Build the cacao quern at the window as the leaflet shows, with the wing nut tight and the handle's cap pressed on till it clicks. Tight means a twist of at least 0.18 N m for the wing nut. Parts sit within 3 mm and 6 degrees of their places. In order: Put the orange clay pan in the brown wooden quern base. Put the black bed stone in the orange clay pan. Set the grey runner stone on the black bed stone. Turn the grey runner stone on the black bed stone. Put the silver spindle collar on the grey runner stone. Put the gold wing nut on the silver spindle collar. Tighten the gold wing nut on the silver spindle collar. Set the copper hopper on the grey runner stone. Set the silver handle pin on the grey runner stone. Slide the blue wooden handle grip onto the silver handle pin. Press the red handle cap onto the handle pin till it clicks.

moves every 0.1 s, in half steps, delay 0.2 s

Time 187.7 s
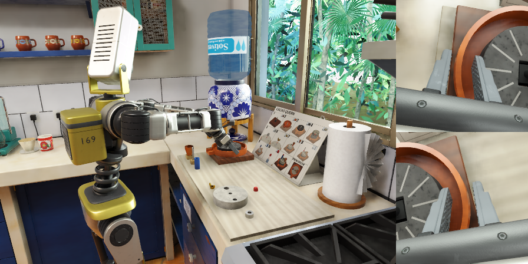C515 R548620569563577514521501402028e511559491 L538620612563577512519500402028e432565600

R490496503 L502498490
R492496497 L499498498
R494496496 L497498504
R497498495 L496496506
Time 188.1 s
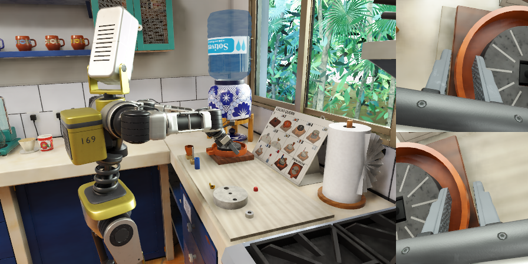C515 R548620569563576515521501402030e512559490 L538620612563577511518499402029e432565600

L498498505
hold
hold
hold
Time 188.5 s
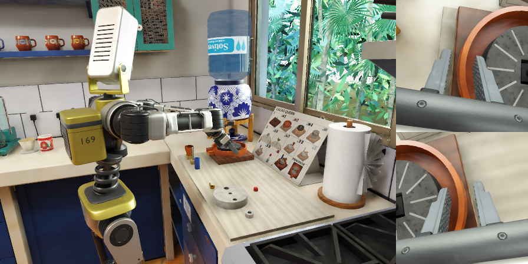C515 R547619568562577516522503403030e513559489 L537619613564576510517498401030e432565600

R500492500 L500490500
R500480500 L500480500
R500468500 L498468501
R502460499 L498460501
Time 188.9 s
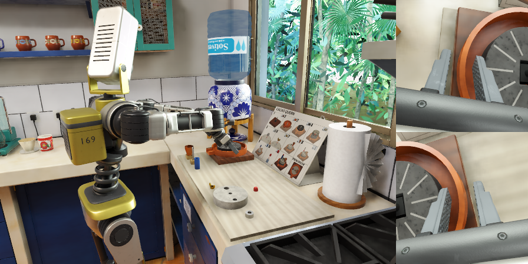C515 R547618568562577516522503403030e513558489 L537618613564576509517498401030e432565600

R502454499 L500454500
R500452500 L500454500
R501452502 L503452501
R502452499 L501452502
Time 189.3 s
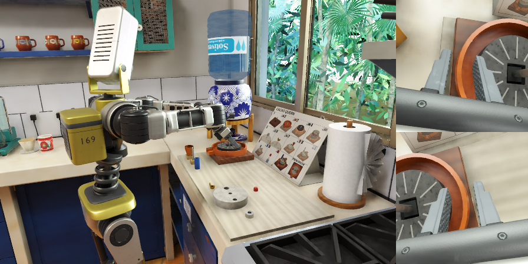C515 R547609568562577516522503403030e514554488 L537609613564576509517498401030e431561602

R500456500 L501454502
R500458500 L501458502
R498466501 L498466501
R500476500 L498474501
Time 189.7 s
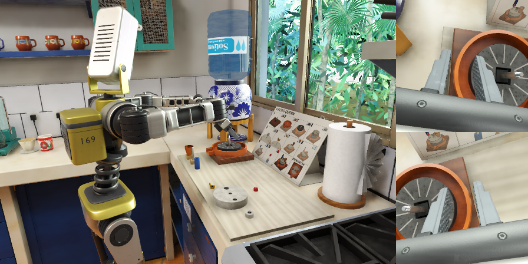C515 R547599568562577516522503403030e515549487 L537599614564576509517498401030e430556602

R500488500 L500486500
hold
hold
hold
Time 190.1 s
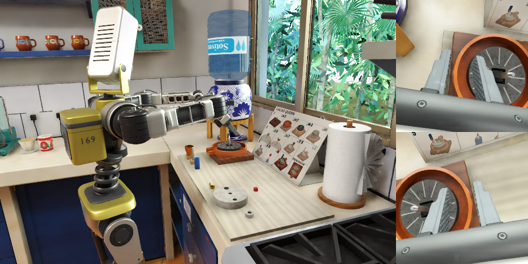C515 R547594568562577516522503403030e515546487 L537594614564576509517498401030e430554603

B500500498
B500500489
B500500477
R503496496 L504496498 B500500465
B500500454
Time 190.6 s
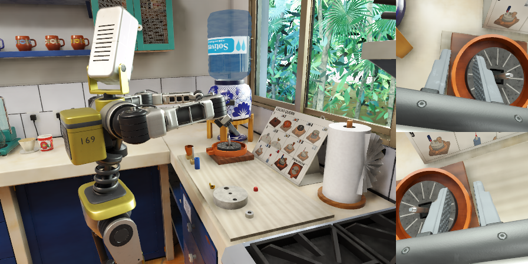C515 R548594566562577515521503402030e515546485 L539594612564576508516498401030e432554602

L501496497 B500500445
B500500437
L502500499 B500500432
R501500497 B500500428
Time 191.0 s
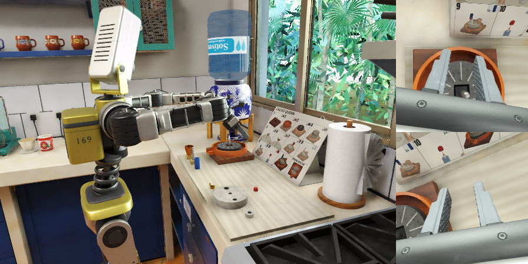C515 R558594546564577507507503400030e514546471 L555594593565576500502498400030e448554598

B500500425
B500500425
B500500427
B500500432
